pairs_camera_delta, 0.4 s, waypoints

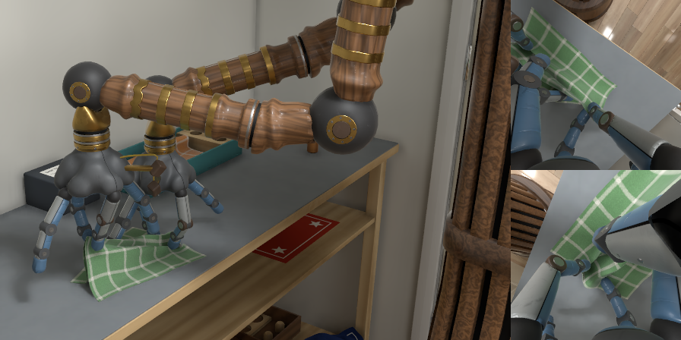R -181 131 1508, 0 94 34, -71 -24 66, 35, tips 0 -28 179, 138 0 165, 0 27 178, -146 0 158. L -273 130 1336, -1 94 34, 68 25 -69, 0, tips 0 -8 175, 115 0 177, 0 -26 175, -115 0 177. Base. Camera 700, 3 -93 -37

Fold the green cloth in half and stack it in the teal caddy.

R: position x=+7 y=+3 z=-3 rotation rx=+0.0 ry=+0.0 rz=-0.1 grip=-9 thumb thumb_x=+0 thumb_y=+5 thumb_z=+0 index index_x=+8 index_y=+0 index_z=-8 middle middle_x=+0 middle_y=-5 middle_z=+0 ring ring_x=+0 ring_y=+0 ring_z=+0 | L: position x=+3 y=+1 z=-2 thumb thumb_x=+0 thumb_y=-24 thumb_z=-18 index index_x=-1 index_y=+0 index_z=+1 middle middle_x=+0 middle_y=+33 middle_z=-21 ring ring_x=+0 ring_y=+0 ring_z=+0 | base forward=+0 left=+0 turn_left=+0.0
